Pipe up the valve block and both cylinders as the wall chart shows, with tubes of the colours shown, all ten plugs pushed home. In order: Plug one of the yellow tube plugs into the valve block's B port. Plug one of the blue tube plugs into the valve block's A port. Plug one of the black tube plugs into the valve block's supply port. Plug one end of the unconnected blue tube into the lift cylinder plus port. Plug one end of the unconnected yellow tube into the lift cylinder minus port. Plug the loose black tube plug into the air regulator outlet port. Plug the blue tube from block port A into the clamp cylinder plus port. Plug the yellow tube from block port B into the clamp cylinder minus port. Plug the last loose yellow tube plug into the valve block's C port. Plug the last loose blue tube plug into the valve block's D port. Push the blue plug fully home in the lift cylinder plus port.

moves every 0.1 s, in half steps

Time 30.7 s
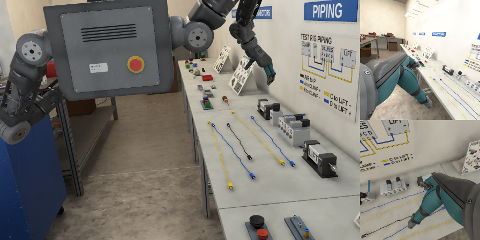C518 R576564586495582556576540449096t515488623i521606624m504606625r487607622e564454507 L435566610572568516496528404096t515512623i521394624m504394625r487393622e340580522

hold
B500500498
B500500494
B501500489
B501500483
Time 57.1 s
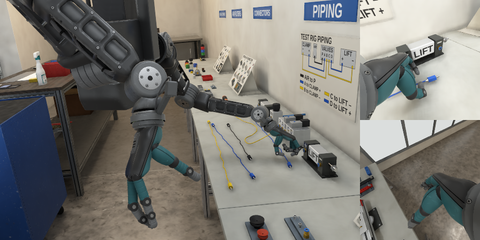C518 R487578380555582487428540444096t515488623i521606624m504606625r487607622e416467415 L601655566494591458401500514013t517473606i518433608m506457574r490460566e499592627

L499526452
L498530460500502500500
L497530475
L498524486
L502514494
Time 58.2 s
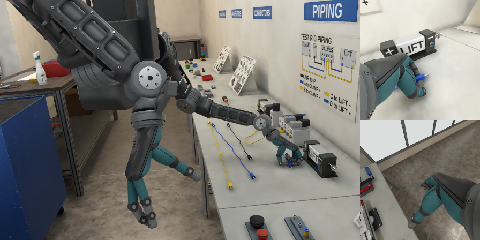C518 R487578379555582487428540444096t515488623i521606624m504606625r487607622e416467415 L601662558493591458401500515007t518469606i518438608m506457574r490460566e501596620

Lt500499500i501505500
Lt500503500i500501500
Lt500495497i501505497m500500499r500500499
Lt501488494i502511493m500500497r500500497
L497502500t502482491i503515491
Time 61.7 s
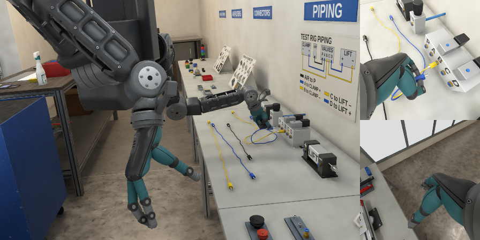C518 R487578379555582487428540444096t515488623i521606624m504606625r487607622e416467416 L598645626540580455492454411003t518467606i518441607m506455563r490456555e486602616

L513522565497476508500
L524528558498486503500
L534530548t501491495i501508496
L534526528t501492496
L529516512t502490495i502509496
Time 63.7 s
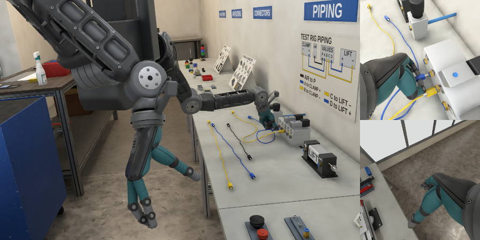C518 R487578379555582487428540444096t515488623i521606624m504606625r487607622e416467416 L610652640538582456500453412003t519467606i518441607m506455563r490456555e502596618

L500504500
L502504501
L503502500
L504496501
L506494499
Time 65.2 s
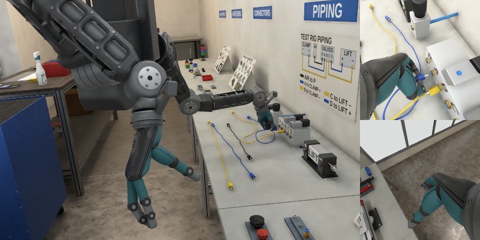C518 R487578379555582487428540444096t515488623i521606624m504606625r487607622e416467416 L607652640538582456500453412003t518466606i518442608m506455562r490456555e500597618

L497500498
hold
Lm500501501
hold
hold
L504500501500496500500e505496504
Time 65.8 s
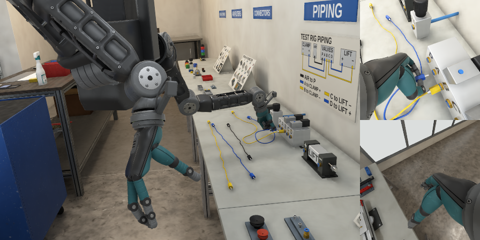C518 R487578379555582487428540444096t515488623i521606624m504606625r487607622e416467416 L607652640538582456500453412003t518466606i519442608m506455563r490456555e499598618

L513498500500488497500
L514496501500488497500
L513496500
L507500500
L503504502
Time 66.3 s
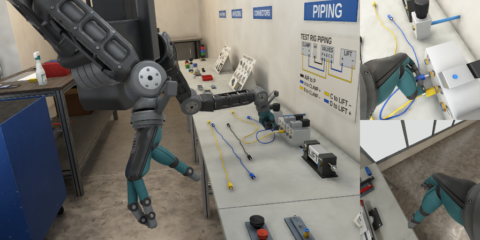C518 R487578379555582487428540444096t515488623i521606624m504606625r487607622e416467416 L610652640541581459505453412003t518466606i519442608m506455563r490456555e502597617

L502506501
L501506498
L502504497
L501500498
L503494500
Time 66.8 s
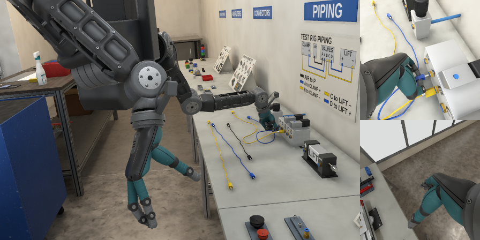C518 R487578379555582487428540444096t515488623i521606624m504606625r487607622e416467416 L610653640541581458505453412003t518466606i519442608m506455563r490456555e502597617

L503490500
hold
L502498501
L503500502
L506502502
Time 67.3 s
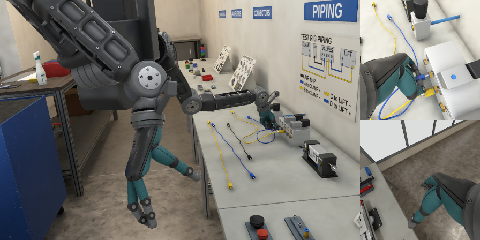C518 R487578379555582487428540444096t515488623i521606624m504606625r487607622e416467416 L610652640541581459505453412003t518466606i519442608m506455563r490456555e502596617

hold
Li501509495
L503500500t502489495i502511494
Lt502487494i502513493
Lt503485492i503514491
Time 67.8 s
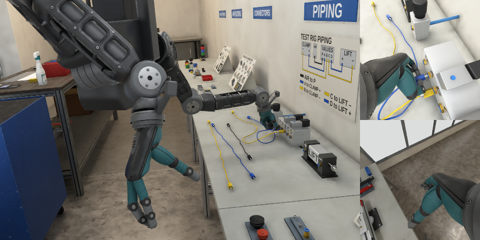C518 R487578379555582487428540444096t515488623i521606624m504606625r487607622e416467416 L611652640542581459505453412003t518466606i519442608m506455563r490456555e503596617

L506500499t503483491i503516490
L513502500t504482489i504517489
L517498501t503482490
L520494500
L521492499
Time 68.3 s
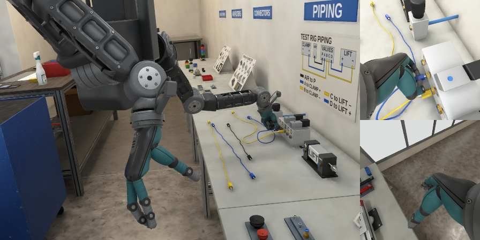C518 R487578379555583487427539444096t515488623i521606624m504606625r487607622e416467416 L613652640541581458505453412002t517466606i518442607m506455563r490456555e505595617

L524490498
L525488497
L525486497
L524488498
L524492501
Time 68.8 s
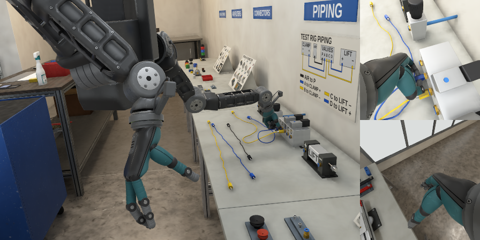C518 R487578379555583487427539444096t515488623i521606624m504606625r487607622e416467416 L614652640541581459506453412002t516466605i518442607m506455563r490456555e508594616

hold
L522490501501500498500
L514492501
L506494502
L499498502
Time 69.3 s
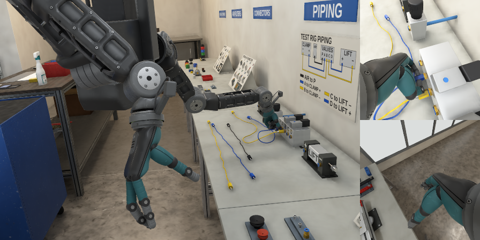C518 R487578379555583487427540444096t515488623i521606624m504606625r487607622e416467416 L614652640541581459506453412002t516466605i518442608m506455563r490456555e507595616

L494500501
L493502502
L493504502t502484492i503516491
Lt502483490i504517489
hold
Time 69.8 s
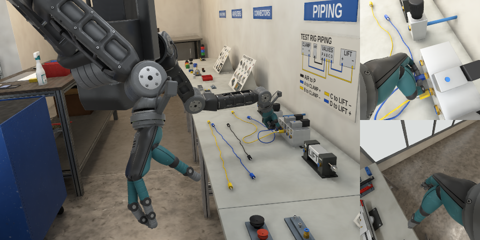C518 R487578379555582487428540444096t515488623i521606624m504606625r487607622e416467416 L614652640542581459505453412002t517466606i519442608m506455563r490456555e506596616

hold
L494502501
L494500501t502487493i503513492
Lt501495498i501505498
Lt500501500i500499500
Lt500503501i500497500
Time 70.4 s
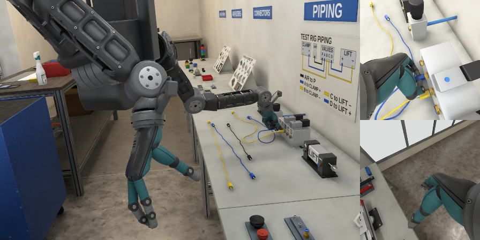C518 R488578379555582487428540444096t515488623i521606624m504606625r487607622e416467416 L614652640542581459505453412003t517467606i518441609m506455563r490456555e506595616

L496502502t500505500i500496499
Lt500507500i499492499m500501505r500502504
Lt500508500i499494500m500501506r500501505
Lt500502500m500500506r500503508
Lm500500506r500502507
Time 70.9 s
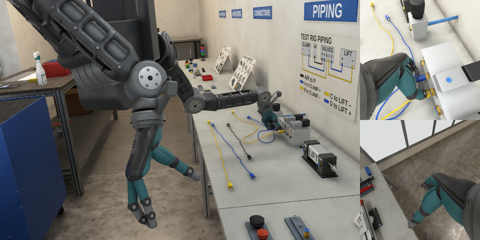C518 R487578379555582487428540444096t515488623i521606624m504606625r487607622e416467416 L613652640541581459505453412016t517475607i517433608m506456568r490458560e505596616

Lt500497500m500500505r500501505
Lm500500504r500500503
hold
hold
L488482506m500500501
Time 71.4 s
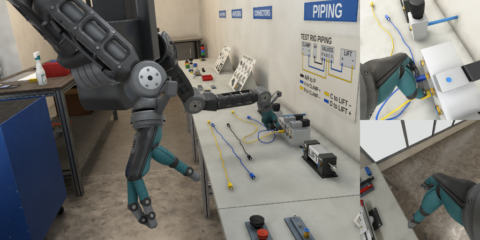C518 R487578379555582487428540444096t515488623i521606624m504606625r487607622e416467416 L613652640541581459505453412013t517473607i517433608m506456574r490460566e505596616

L476464512500502500500
L466456509502512497500
L462456497505524494500
L461464482507532490500e437504530
L461470475507536490500e437502527
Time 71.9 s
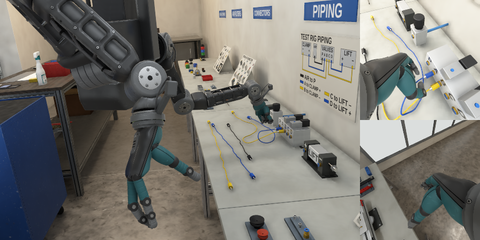C518 R487578379555582487428540444096t515488623i521606624m504606625r487607622e416467416 L604642640539581456490456411013t517472607i517433608m506456574r490459566e493597622

L460478470509538492500e439502521
L462482464509538492500e441502518
L462486461507536490500e442498516
L463488462507536490500
L463492462507536490500
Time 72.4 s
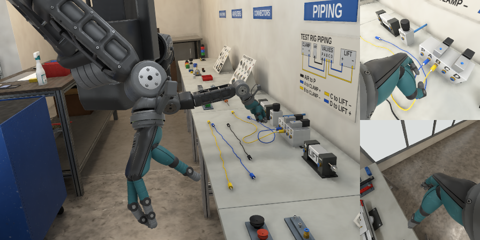C518 R487578379555582487428540444096t515488623i521606624m504606625r487607622e416467416 L593637629528583451453467418013t517472607i517433608m506456574r490459566e477597627

L463494459507538490500
L463496457507538490500
L464498458509536492500
L464500458509536492500
L463500457507536490500
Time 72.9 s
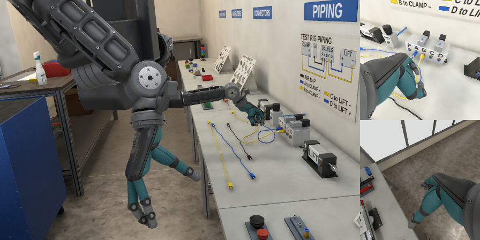C518 R487578379555582487428540444096t515488623i521606624m504606625r487607622e416467415 L584636619519584450428477434013t517472607i517433608m506456574r490459566e465594631

L463504457507536490500
L466510456507538490500
L467514457507538490500
L466516459507536490500
L468520460509536492500
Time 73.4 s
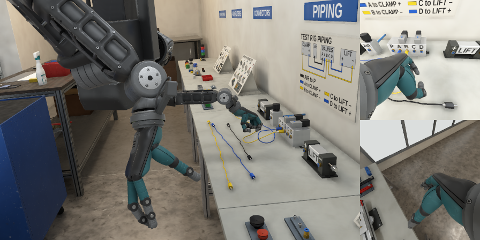C518 R487578379555582487428540444096t515488623i521606624m504606625r487607622e416467415 L573640606509587452407490464013t517472607i517433608m506456574r490459566e456589635

L469524461509536492500
L472530464507536490500e500470533
L474536465506536492500e507472530
L476540469506530495500e508482519
L477542470505522494500e506492509
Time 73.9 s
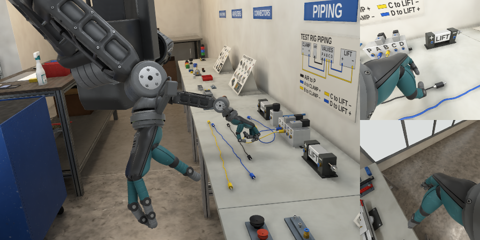C518 R487578379555582487428540444096t515488623i521606624m504606625r487607622e416467415 L566649597501590457400498494013t517472607i517433608m506456574r490459566e456583642

L480538477502512497500
L484530485
L492516491
hold
hold
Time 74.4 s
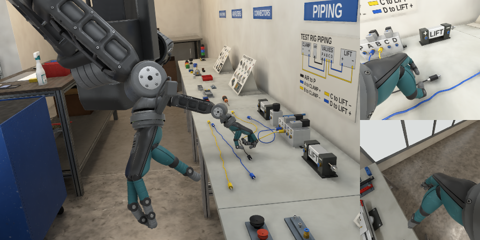C518 R487578379555582487428540444096t515488623i521606624m504606625r487607622e416467415 L563654594501591458400499497013t517472607i517433608m506456574r490459566e456584641

hold
L503504477500498500500
L506510456498496499500
L506520446
L504530455501498498500
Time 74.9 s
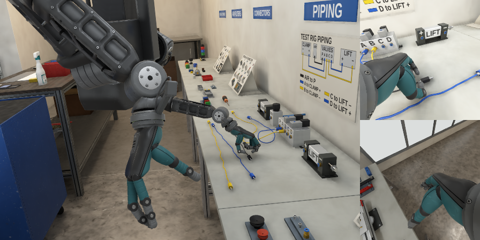C518 R487578379555582487427540444096t515488623i521606624m504606625r487607622e416467415 L564657586502590457400500495013t517472607i517433608m506456574r490459566e456589635

L501530473
L500526487
L500514497
hold
L500502500
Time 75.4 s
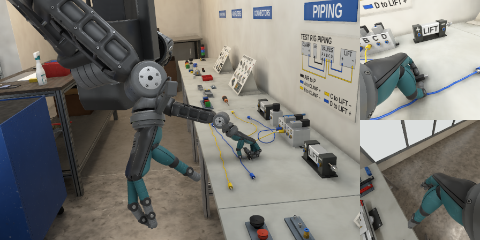C518 R487578379555582487428540444096t515488623i521606624m504606625r487607622e416467415 L564662583502591458400500495013t517473607i517433608m506456574r490460566e456592630

Lt501495500i501505500
Lt500495500
Li500505500
Li501505500
Li501505500
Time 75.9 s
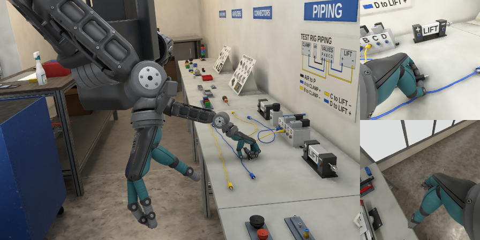C518 R487578379555582487428540444096t515488623i521606624m504606625r487607622e416467415 L564662583502591458400500495007t518469607i518439608m507456574r490460566e456592630

Lt500501499i500501499
Lt501494497i501507496m500500499r500500499
Lt501486493i502514492m500500497r500500497
Lt501485494
Lt501489495i502510495m500500497r500500497
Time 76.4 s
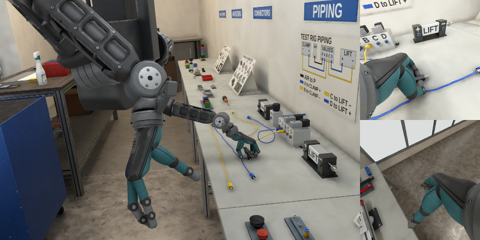C518 R487578379555582487428540444096t515488623i521606624m504606625r487607622e416467415 L564662583502591458400500495003t518468606i519443606m507456572r490459564e456592630

Lt500492496i501507497m500500497r500500497
Lm500500497
Lt500491496m500500497r500500497
Lt501490495i502510496m500500497r500500497
Lt501488494i502512495m500500497
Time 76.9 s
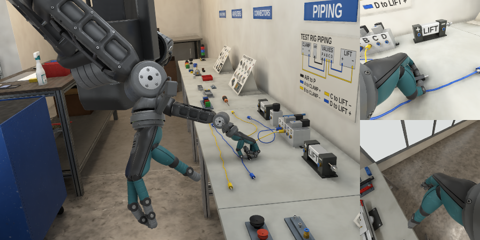C518 R487578379555582487428540444096t515488623i521606624m504606625r487607622e416467415 L564662583502591458400500495003t518468607i518442607m507456567r490459559e456592630

Lt502486492i503513493m500500497r500499497
Lt502484491i503515492m500500497
Lt502482489i504516490m500499498
Lt501483490i503516491m500499498r500499499
L500492500t501484491i503515492
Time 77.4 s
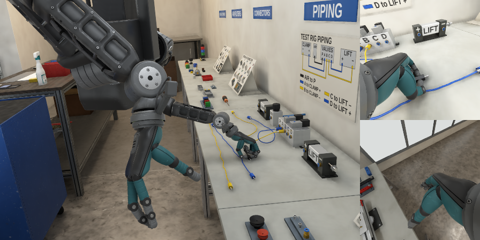C518 R487578379555582487428540444096t515488623i521606624m504606625r487607622e416467415 L564662583502591458400500495003t518467607i519443607m507455563r490458556e456592630

L502476501t501489494i502511495r499499499
L504460505499494502500t501491495i501509496r499499499
L504446511495484504500
L505442514492474507500t501491495
L509440517491468508500
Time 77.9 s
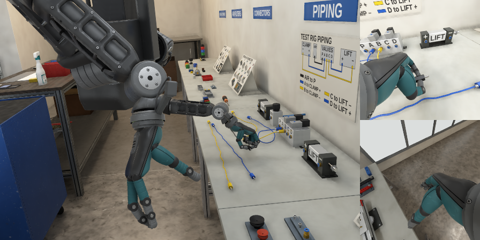C518 R487578379555582487428540444096t515488623i521606624m504606625r487607622e416467415 L565649586505589455402496481003t517467607i518442608m507455563r489457555e452593628

L518444526491464508500
L524452538491464508500t501490495r500500501
L526464545493464510500t501491495
L527476551493464510500
L527488553490464510500t501490494i502510495
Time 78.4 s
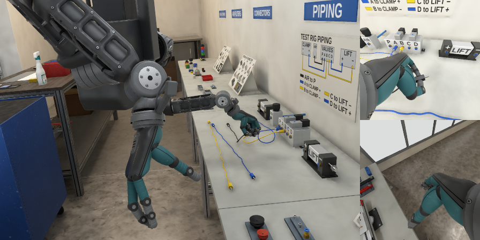C518 R487578379555582487428540444096t515488623i521606624m504606625r487607622e416467415 L572639597514586451414486450004t517467607i518442608m507455563r489457556e452598620

L525498557491464508500t501491495i502509496
L524502558491466508500
L525504559491466508500
L527502561493464510500
L525504559493464510500
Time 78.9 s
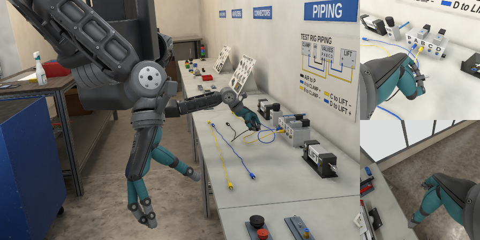C518 R487578379555582487428540444096t515488623i521606624m504606625r487607622e416467415 L579639613523583449436474427004t517467607i519442608m507455563r489457556e459602615

L526506558493464510500
L525508557491464508500
L525508557491464508500t501490494i501510495
L525510557493464510500t502491495i501509496e544504498
L526510558493464510500
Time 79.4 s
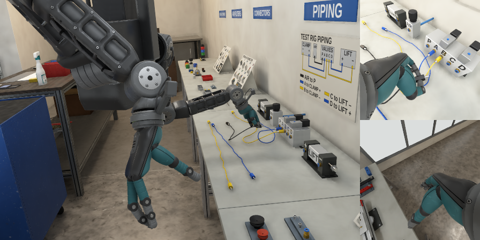C518 R487578379555582487428540444096t515488623i521606624m504606625r487607622e416467415 L585641626532581451463464415003t517467607i519442608m507455563r489457556e470604612

L528510556493464510500t501491495
L529512555491464508500t501490495i501510495
L532514554491464508500t501491495i501509495
L534516554493468510500i501509496
L540520553494474508500t501490494i501510495
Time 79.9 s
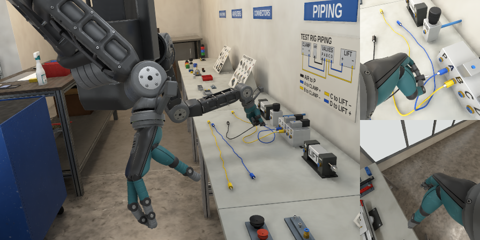C518 R487578379555582487428540444096t515488623i521606624m504606625r487607622e416467415 L593645641541580456495454411004t518467607i519442608m507455563r489457556e486604611

L545524547496482505500t501488493i501511494
L548530536499490502500t502486492i503513493
L543528526t502484491i503514492
L535520514t502483490i503516491
L522510504t502481489i504517489
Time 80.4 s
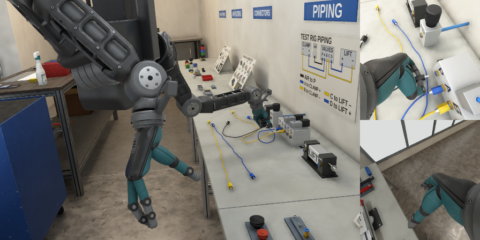C518 R487578379555582487428540444096t515488623i521606624m504606625r487607622e416467415 L605652650543580458504452412003t518467607i519443608m507455563r489457556e500599613

L510504500t502483490i503516490
Lt501488494i502512494r500500499
Lt501492496i502509496
hold
Lt502491495
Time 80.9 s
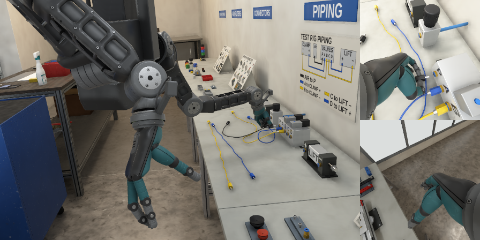C518 R487578379555582487428540444096t515488623i521606624m504606625r487607622e416467415 L606652650543580459504453412003t517467607i521443608m507455563r489457555e502598613

hold
hold
L504498498501494506500
L508498499500488510500
L514496498499484512500
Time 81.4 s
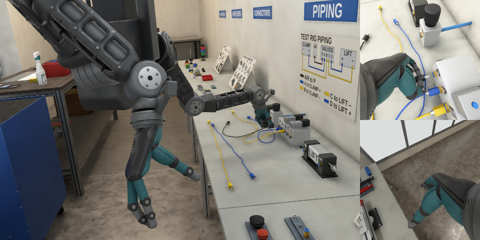C518 R487578379555582487428540444096t515488623i521606624m504606625r487607622e416467415 L607652650541582461511453412003t517467607i520443608m507455563r489457555e504598613

L511496498500486513500
L508498499501492508500
L508500499
L506502499
hold
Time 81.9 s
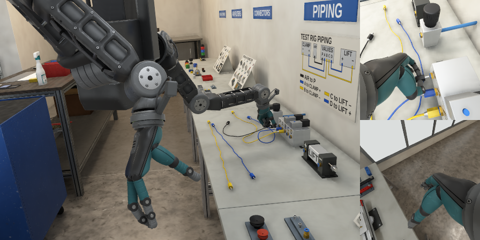C518 R487578379555582487428540444096t515488623i521606624m504606625r487607622e416467415 L609652650539584463518454413003t517467607i520443608m507455563r489457555e509595612

L503502500
L502504501
L502504501
L502504501
hold
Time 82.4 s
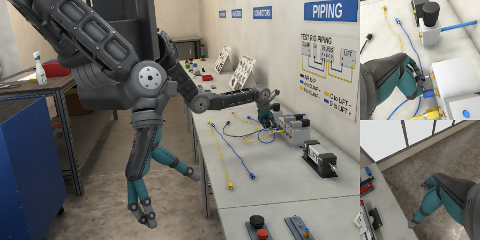C518 R487578379555582487428540444096t515488623i521606624m504606625r487607622e416467415 L610653650539584463518454413003t517467607i520443608m507455563r489457555e510595612

L503502500
L506498499t503491495i500509495r500500501
L506494499
L506494499t503489494i500511494
Lt503487493i502512493
